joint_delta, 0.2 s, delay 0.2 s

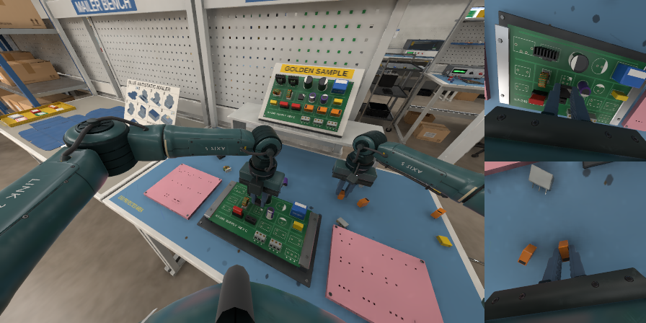R joints 64 59 -68 87 -104 89 -127, 490 -376 25, -1 -2 -100, 46 89 -2, 15. L joints 91 4 -96 87 -89 84 -126, 421 -62 78, 1 0 -100, -48 -88 0, 19. Torso joints 395. Base. Camera 115 -3 479, 78 -2 -63, -3 -100 0

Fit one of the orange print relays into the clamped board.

R499500500500500499500485 L478495484491479476489481 B500500500
